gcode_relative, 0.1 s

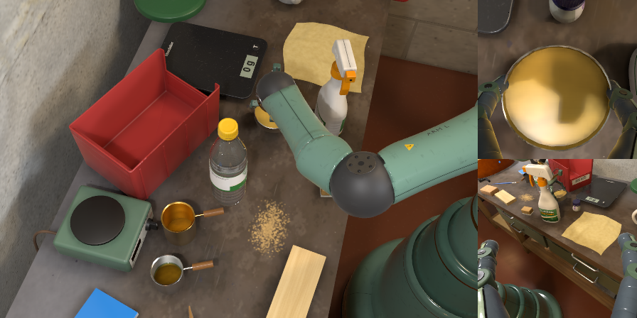R 355 -92 299, 2 94 -34, 99 -5 -9, 83, tips 0 -50 96, 0 49 97. L 367 372 55, 38 -27 -88, -58 -81 0, 66, tips 0 39 97, 0 -38 97. Camera -176 768 949, 45 -27 -85, -49 -87 1

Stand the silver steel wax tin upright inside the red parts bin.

T2 G91 G1 X4.5 Y5.5 Z16.1 A0.0 B0.0 C3.8 S51.1
